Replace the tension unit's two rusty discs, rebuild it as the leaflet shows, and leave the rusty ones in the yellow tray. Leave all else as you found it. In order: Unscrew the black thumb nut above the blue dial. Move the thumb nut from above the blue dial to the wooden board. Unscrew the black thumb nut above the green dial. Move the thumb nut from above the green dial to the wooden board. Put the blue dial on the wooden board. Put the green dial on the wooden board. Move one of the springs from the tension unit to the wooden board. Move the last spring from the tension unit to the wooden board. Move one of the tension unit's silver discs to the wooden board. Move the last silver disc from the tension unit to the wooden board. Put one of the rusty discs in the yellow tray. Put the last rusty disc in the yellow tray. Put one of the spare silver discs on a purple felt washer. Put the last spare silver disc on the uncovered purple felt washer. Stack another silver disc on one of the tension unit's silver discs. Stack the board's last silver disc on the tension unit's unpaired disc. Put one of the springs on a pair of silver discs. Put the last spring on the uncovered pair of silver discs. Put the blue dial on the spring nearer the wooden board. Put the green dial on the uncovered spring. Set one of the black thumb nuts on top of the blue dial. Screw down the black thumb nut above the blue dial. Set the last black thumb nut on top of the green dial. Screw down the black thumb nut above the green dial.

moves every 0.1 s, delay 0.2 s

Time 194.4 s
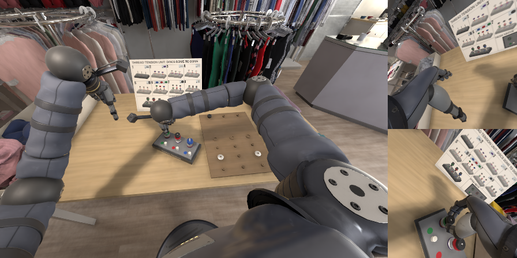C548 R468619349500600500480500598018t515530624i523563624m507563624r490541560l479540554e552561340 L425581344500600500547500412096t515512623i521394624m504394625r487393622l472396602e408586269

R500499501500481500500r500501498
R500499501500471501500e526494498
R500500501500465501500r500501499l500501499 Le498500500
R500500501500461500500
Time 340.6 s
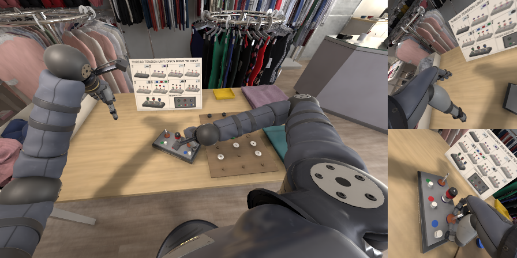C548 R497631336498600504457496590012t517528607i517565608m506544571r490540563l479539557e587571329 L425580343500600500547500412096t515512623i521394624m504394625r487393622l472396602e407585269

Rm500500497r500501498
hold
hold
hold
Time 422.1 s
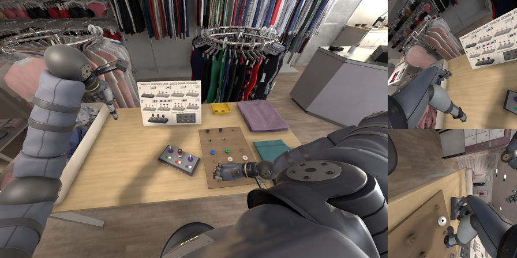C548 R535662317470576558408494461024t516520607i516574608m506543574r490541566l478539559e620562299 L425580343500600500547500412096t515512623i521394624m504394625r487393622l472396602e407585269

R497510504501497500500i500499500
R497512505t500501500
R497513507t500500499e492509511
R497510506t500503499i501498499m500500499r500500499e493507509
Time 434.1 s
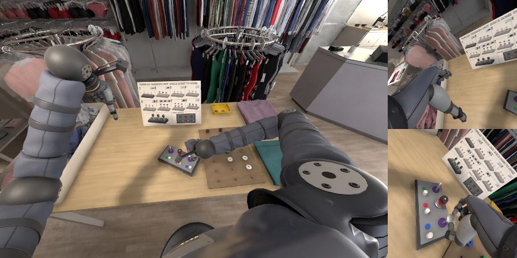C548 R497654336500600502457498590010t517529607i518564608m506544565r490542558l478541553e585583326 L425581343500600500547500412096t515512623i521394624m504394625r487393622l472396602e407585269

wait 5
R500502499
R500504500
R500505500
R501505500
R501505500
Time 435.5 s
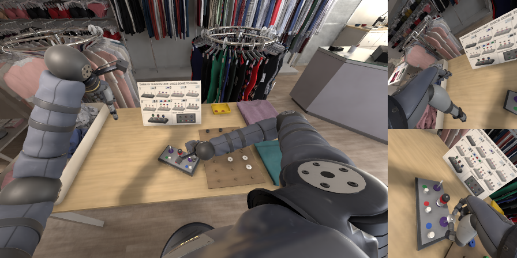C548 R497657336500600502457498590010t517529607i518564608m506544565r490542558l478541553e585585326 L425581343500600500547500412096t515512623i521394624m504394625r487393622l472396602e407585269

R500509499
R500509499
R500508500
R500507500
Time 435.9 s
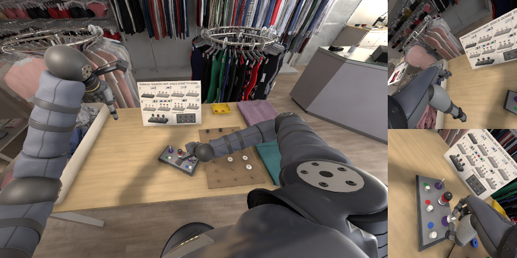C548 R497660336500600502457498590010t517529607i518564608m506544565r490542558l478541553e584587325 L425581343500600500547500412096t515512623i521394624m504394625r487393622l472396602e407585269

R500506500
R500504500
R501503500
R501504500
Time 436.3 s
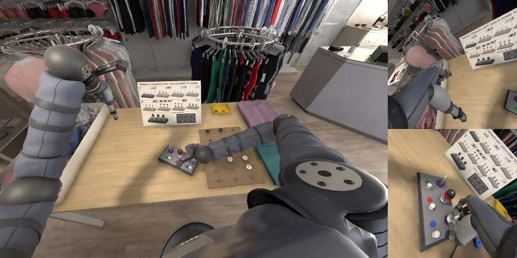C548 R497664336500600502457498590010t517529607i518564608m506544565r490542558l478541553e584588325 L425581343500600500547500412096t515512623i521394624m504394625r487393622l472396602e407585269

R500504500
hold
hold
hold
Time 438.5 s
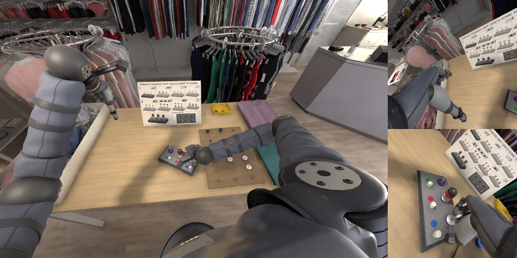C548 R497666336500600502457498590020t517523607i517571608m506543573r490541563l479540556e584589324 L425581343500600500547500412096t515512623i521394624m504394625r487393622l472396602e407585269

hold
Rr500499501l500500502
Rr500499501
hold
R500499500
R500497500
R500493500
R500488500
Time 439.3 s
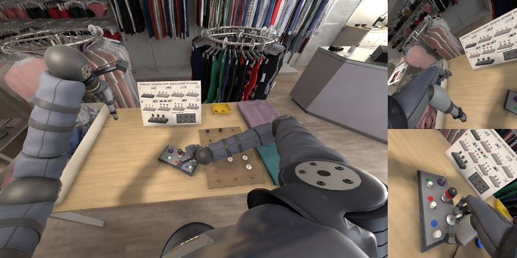C548 R497666336500600502457498590020t517522607i517571608m506543574r490540566l478539559e584589324 L425581343500600500547500412096t515512623i521394624m504394625r487393622l472396602e407585269

R500484500e502490504
R500480499
R501476499
R503475500
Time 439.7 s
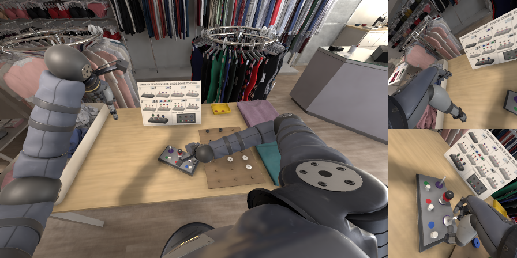C548 R497661336499600502457498590020t517522607i517571608m506543574r490540566l478539559e584586325 L425581343500600500547500412096t515512623i521394624m504394625r487393622l472396602e407585269

R510480501499499500500
R521489502499497500500
R532496504500496500500
R541501505500495500500
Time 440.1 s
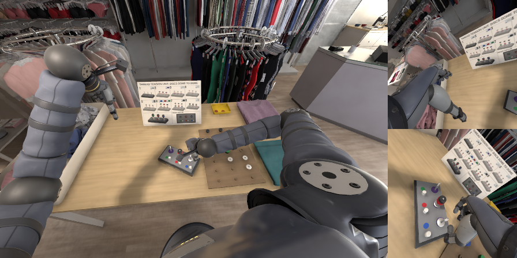C548 R500651336499600501457499590020t517522607i517571608m506543574r490540566l478539559e588581325 L425581343500600500547500412096t515512623i521394624m504394625r487393622l472396602e408585269

R545503505499495500500
R547503504499495500500
R548504502499494500500
R548506500500494500500
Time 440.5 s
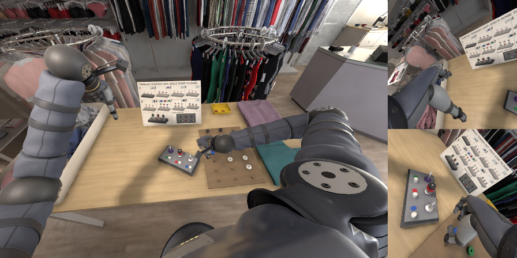C548 R516650338500600501450499587020t517522607i517571608m506543574r490540566l478539559e604573316 L425581343500600500547500412096t515512623i521394624m504394625r487393622l472396602e407585269

R549508496500494500500
R550508493500494500500
R549508491501494500500t500499500i500501500
R546509489501494501500
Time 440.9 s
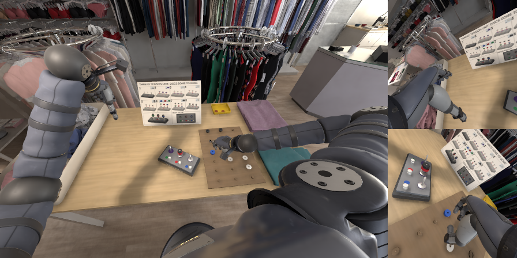C548 R538653338500600500443499582020t517522607i517571608m506543574r490540566l478539559e618561301 L425581343500600500547500412096t515512623i521394624m504394625r487393622l472396602e407585269

R543509488500494501500i500501500e512484474
R541508488500495500500i500501500
R537506490501495501500t500499500
R534507490500495501500
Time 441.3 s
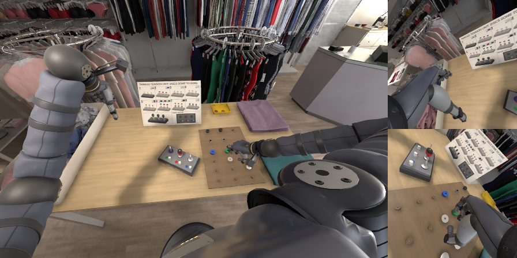C548 R558657334499600501435498576021t517521607i517572608m506543574r490540566l478539559e625552289 L425581343500600500547500412096t515512623i521394624m504394625r487393622l472396602e407585269

R527507492500496500500
R519507495
R513508497500498500500
R508510497
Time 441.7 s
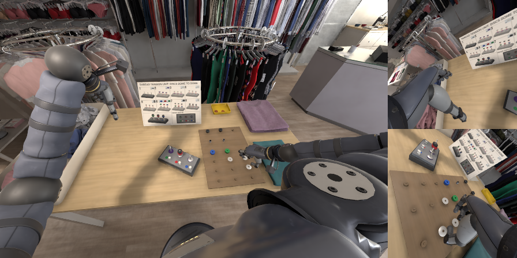C548 R573660330498600502430497571022t517521607i517573608m506543574r490540566l478539559e628551278 L425581343500600500547500412096t515512623i521394624m504394625r487393622l472396602e407585269

R504512498
R501513499
R500512499
R500509500
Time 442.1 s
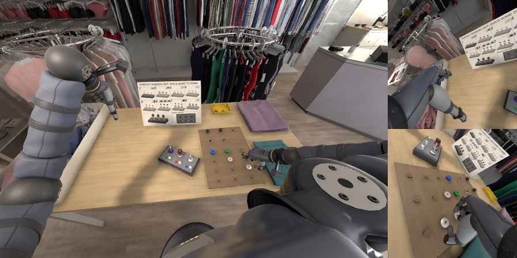C548 R577664328498600502429497570023t517521607i517573608m506543574r490540566l478539559e629555275 L425581343500600500547500412096t515512623i521394624m504394625r487393622l472396602e407585269

R500506500
hold
hold
hold
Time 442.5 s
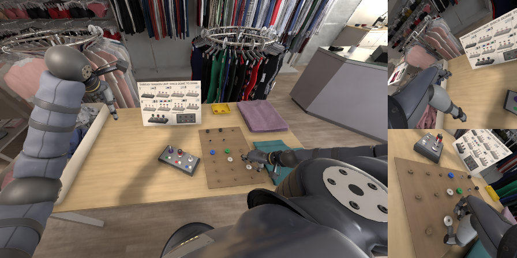C548 R577669328498600502429497570023t517521607i517573608m506543574r490540566l478539559e629559275 L425581343500600500547500412096t515512623i521394624m504394625r487393622l472396602e407585269

hold
R500500500
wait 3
R500502500
R501504499t500501500i500499500
R501504500
R501504500
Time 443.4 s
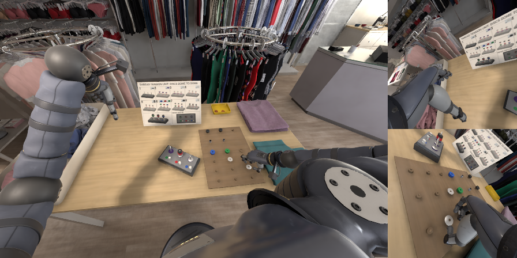C548 R577669328498600502429497570023t517521607i517573608m506543574r490540566l478539559e629559275 L425581343500600500547500412096t515512623i521394624m504394625r487393622l472396602e407585269

hold
hold
hold
hold
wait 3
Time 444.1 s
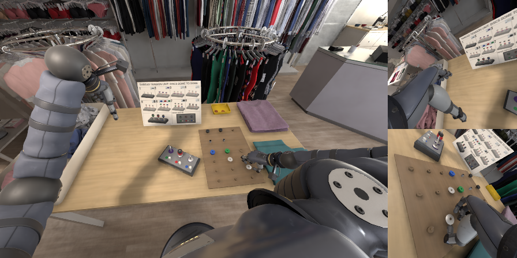C548 R578671328498600502429497570021t517521607i517572608m506543574r490540566l478539559e629561275 L425581343500600500547500412096t515512623i521394624m504394625r487393622l472396602e407585269

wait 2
Re500499503
Re499498503
Re499498503
Re499498503
Re499498504
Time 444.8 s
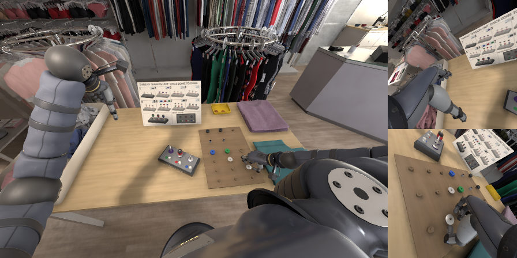C548 R578671328498600502429497570021t517521607i517572608m506543574r490540566l478539559e629561275 L425581343500600500547500412096t515512623i521394624m504394625r487393622l472396602e407585269

Re499497504
Re499497506
Re499496507
Re498494509
Re497492513
Re500501499
Re494486523
Re493482529
Re491479535 Le500500500
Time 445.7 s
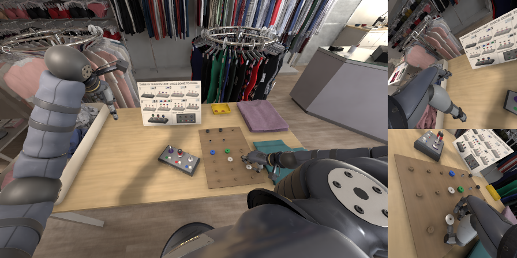C548 R578671328498600502429497570021t517521607i517572608m506543574r490540566l478539559e629560275 L425581343500600500547500412096t515512623i521394624m504394625r487393622l472396602e407585269

Re489480536
Re489482535 Le500499500
Re489487533 Le500500501
Re489490528
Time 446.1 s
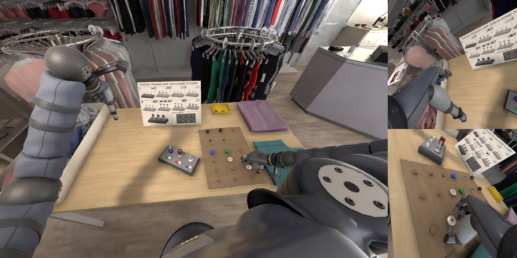C548 R577670326495600499427497568021t517521607i517572608m506543574r490540566l478539559e628557279 L425581343500600500547500412096t515512623i521394624m504394625r487393622l472396602e407585269

R503504503
Re495496512 Le500500500
hold
R500501498t500501500e496498507
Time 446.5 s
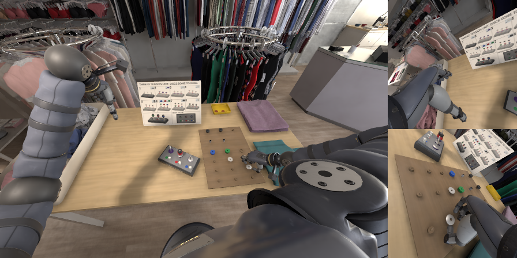C548 R578671328498600502429497570021t517521607i517572608m506543574r490540566l478539559e625553288 L425581343500600500547500412096t515512623i521394624m504394625r487393622l472396602e407585268

R500503500
R501505499t500501499i500498499
R501504500t500504499i500496499m500500498r500500497l501500498
R501502500t500501500i500499500m500500501r500500499l501500500
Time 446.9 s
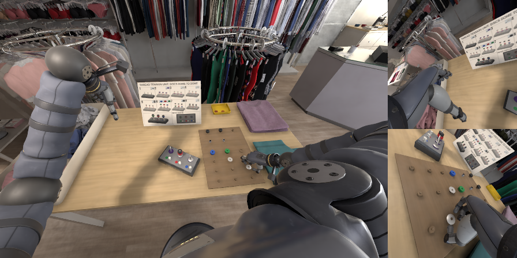C548 R578672328498600502429497570020t517522607i517572608m506543574r490540566l478539559e624553292 L425581343500600500547500412096t515512623i521394624m504394625r487393622l472396602e407585269

Ri500501501m500500501r500500501
hold
R500500500t500499500
hold
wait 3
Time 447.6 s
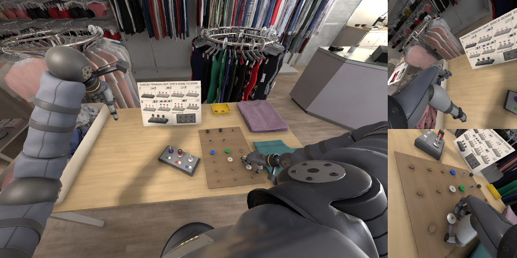C548 R578673328498600502429497570019t517523606i517571608m506543574r490540566l479539559e623553292 L425581343500600500547500412096t515512623i521394624m504394625r487393622l472396602e407585269

hold
hold
R499500500
R498501500
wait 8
Rt500501500i500499500
Rt500503499i500496499m500500498r500500498l500500499
Rt500501500i500499500m500501500r499500500l500499500
Rt500503499i500497499m500500499r500500499l500500499
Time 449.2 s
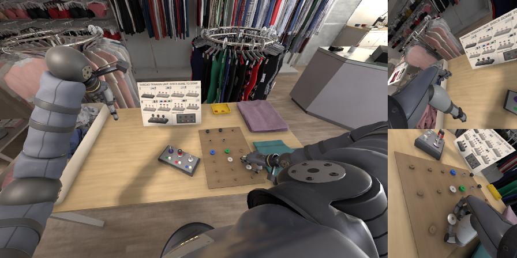C548 R577673328498600502429497570019t517523606i517571608m506543574r490540566l479539559e623554292 L425581343500600500547500412096t515512623i521394624m504394625r487393622l472396602e407585269

Rt500499500i500499500m500500501r500500501l500500501
Rt500501499i500497499m500500499r500500499l500500499
Rt501503501i501496501m500500501r500500501l500500501
hold
Rt501504501i501496501
Rt500501499i500499499r500500499
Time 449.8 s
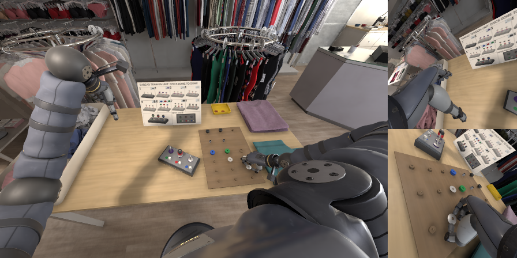C548 R577673328498600502429497570013t517526606i517566607m506544573r490540565l479539559e623554292 L425581343500600500547500412096t515512623i521394624m504394625r487393622l472396602e407585269

Rt500503498i500497497m500500497r500500497l500500497
hold
Rt500504499i500496499m500500497r500500497
Rt500503500m500500497r500500497l501501498
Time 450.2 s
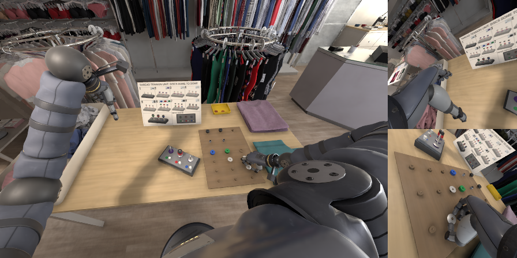C548 R577673328498600502429497570011t517528606i518564607m506544573r490540565l479539559e623554292 L425581343500600500547500412096t515512623i521394624m504394625r487393622l472396602e407585269

Rm500500497r500500497l501501498
Rm500500497r500500497l500501498
hold
Rm500500497r500501498l500500498
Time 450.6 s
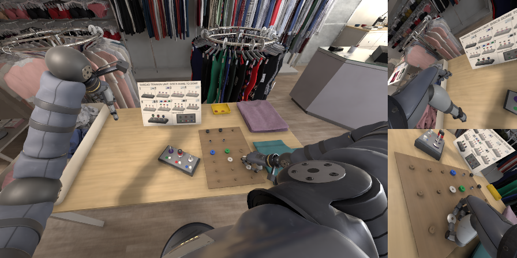C548 R577673328498600502429497570011t517529606i518565607m506544569r490540561l479540556e624554292 L425581343500600500547500412096t515512623i521394624m504394625r487393622l472396602e407585269

hold
hold
Rm500501499r499501499l500501499
hold
hold
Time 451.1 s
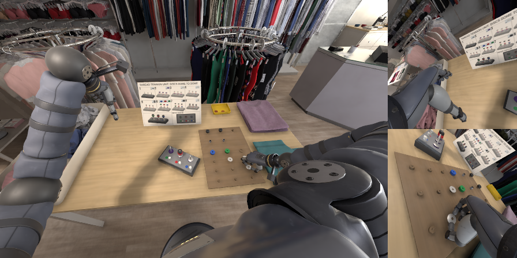C548 R577673328498600502429497570011t517529606i518565608m506544565r490541558l478541553e624554292 L425581343500600500547500412096t515512623i521394624m504394625r487393622l472396602e407585269

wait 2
R500500500
R500499500
R500498500
R500497500
R499496500
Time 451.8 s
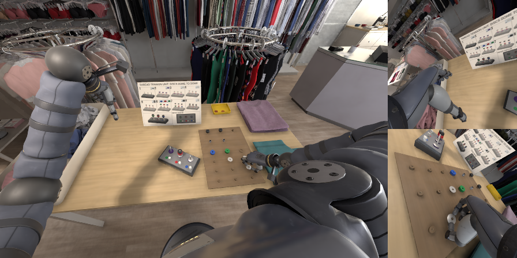C548 R577673328498600502429497570011t517529607i518564608m506545565r490542558l478541552e624553292 L425581343500600500547500412096t515512623i521394624m504394625r487393622l472396602e407585268

R499496500
R500497500
R500497500
hold
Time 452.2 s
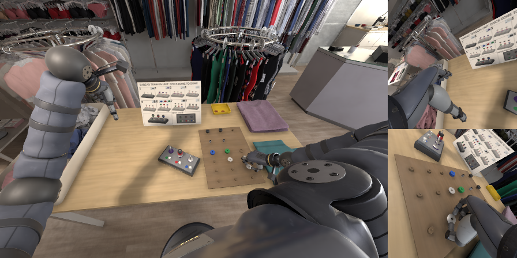C548 R577671328498600502429497570011t517529607i518564608m506545565r490542558l478541552e624552291 L425581343500600500547500412096t515512623i521394624m504394625r487393622l472396602e407585269

hold
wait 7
Re502501496
hold
Re504503493
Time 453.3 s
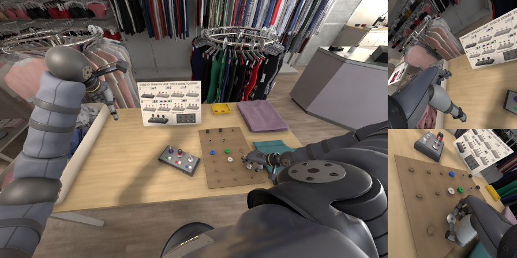C548 R577671328498600502429497570011t517529607i518564608m506545565r490542558l478541552e624552291 L425581343500600500547500412096t515512623i521394624m504394625r487393622l472396602e407585269

Re505504490
hold
Re504504491 Le500500500
Re505506488
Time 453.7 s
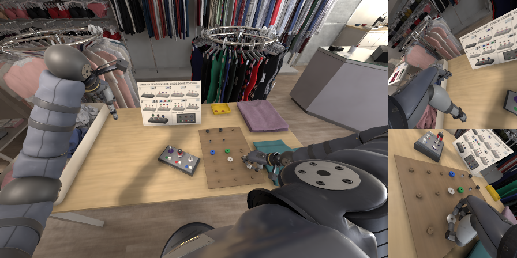C548 R577670328498600502429497570011t517529607i518564608m506545565r490542558l478541552e625553288 L425581343500600500547500412096t515512623i521394624m504394625r487393622l472396602e407585269

Re504506488 Le500501500
Re504507487 Le500500499
R500499500e504507487 Le500499499
Re504508487 Le500500499
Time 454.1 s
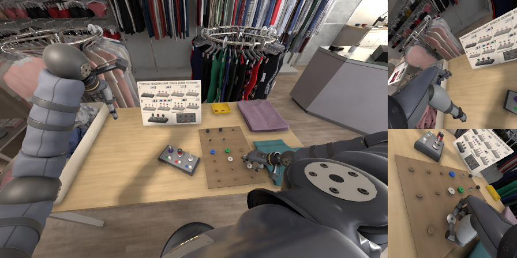C548 R577669328498600502429497570011t517529607i518564608m506545565r490542558l478541552e627554283 L425580343500600500547500412096t515512623i521394624m504394625r487393622l472396602e407584269

Re503507489
Re502505492
Re502505493
Re502505493
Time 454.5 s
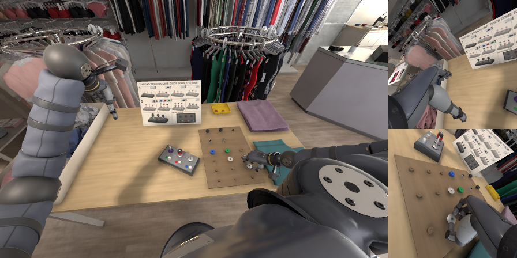C548 R577669328498600502429497570011t517529607i518564608m506545565r490542558l478541552e629557278 L425580343500600500547500412096t515512623i521394624m504394625r487393622l472396602e407585269

Re502505492
Re502505492
Re502505492
Re502505492
Re503507489
Re503507488
Re503508488
Re503508488
Re503508488
Re503508488
Re503508487
Re503508487
Re503508487
R500499500e503507487
R500497500e502502491
R499492500e502499491
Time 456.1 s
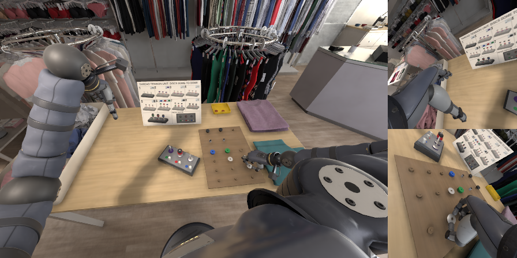C548 R577669328498600502429497570011t517529607i518564608m506545565r490542558l478541552e629557278 L425580343500600500547500412096t515512623i521394624m504394625r487393622l472396602e407584269

R499488501e501494496
R494488502500501500500e502500491
R486489504500502500500e501505494
R480490507500503500500e500503502
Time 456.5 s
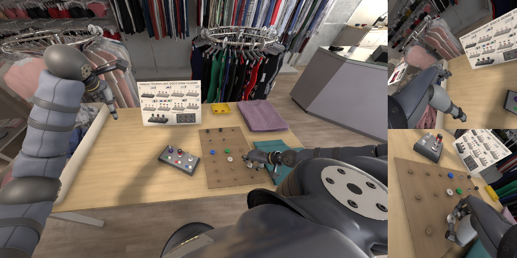C548 R577667328498600502429497570011t517529607i518564608m506545565r490542558l478541552e629558275 L425581343500600500547500412096t515512623i521394624m504394625r487393622l472396602e407585269

R475491510500504500500e497502514
R469493510499505500500e495503521
R464492511499505500500e493505525
R462491512500505500500e490504531
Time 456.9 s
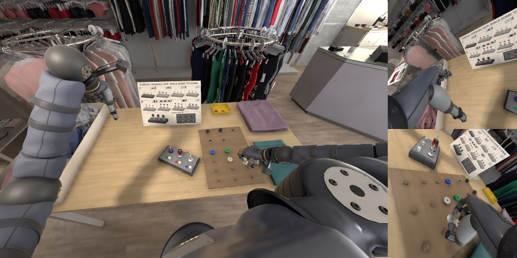C548 R569663331498600502431497573011t517529607i518564608m506545565r490542558l478541552e629559276 L425581343500600500547500412096t515512623i521394624m504394625r487393622l472396602e407585269

R461491512500506500500e485500539
R459491513500506499500e480499544
R458491514500506499500t500503497i501497499r500501500e477501544
R459492515499506500500e476505539 Le500500500
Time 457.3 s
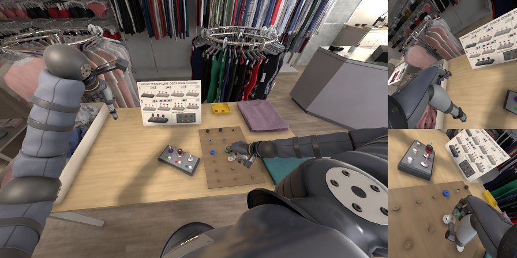C548 R553659336499600501438498578011t517529607i518564608m506545565r490542558l478541552e624560290 L425580343500600500547500412096t515512623i521394624m504394625r487393622l472396602e407585269

R459492515499506500500e475508535
R460493512499505500500
R461491513500504500500
R461492513501504500500
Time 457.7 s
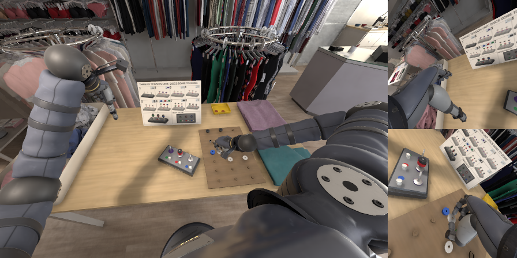C548 R535656342500600500445500584010t517530605i518565608m506545565r490542558l478541552e614562308 L425581343500600500547500412096t515512623i521394624m504394625r487393622l472396602e407585269

R459493512501504500500
R459493512501503500500t500501500i500495498
R459492513501503500500e463502525
R460492513501503500500e462500523
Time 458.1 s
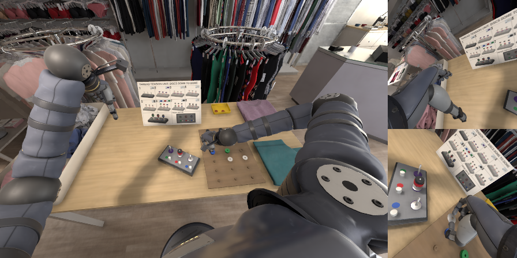C548 R517652348500600501451499587010t517530605i518565608m506545565r490542558l478541552e600565321 L425580343500600500547500412096t515512623i521394624m504394625r487393622l472396602e407585269

R460491512501503501500e462500520
R461492509500503501500
R463493507500503500500
R466495502
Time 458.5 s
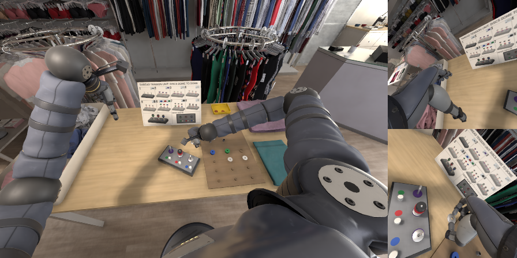C548 R499649354499600502455498589010t517529606i517565608m506545565r490542558l478541552e583565332 L425581343500600500547500412096t515512623i521394624m504394625r487393622l472396602e407585269

R469498496
R471499492e471503507
R472500490e472502506
R475500491
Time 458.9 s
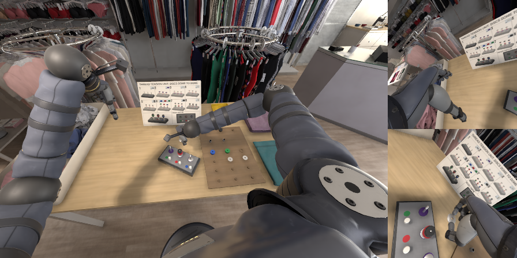C548 R483647355499600501457498590010t517529606i517565608m506545565r490542558l478541552e569567336 L425581343500600500547500412096t515512623i521394624m504394625r487393622l472396602e407585269

R479501492
R484502494
R490504496
R494506497
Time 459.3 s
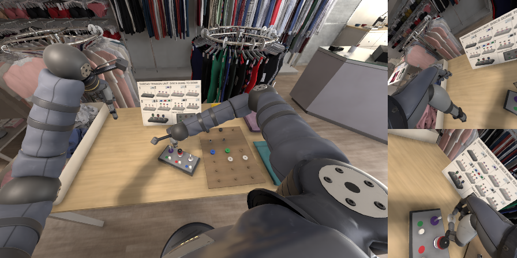C548 R472647351499600501457498590010t517529606i517565608m506545565r490542558l478541552e558568338 L425580343500600500547500412096t515512623i521394624m504394625r487393622l472396602e407584269

R497507498
R499507500
R500508500
R500507500
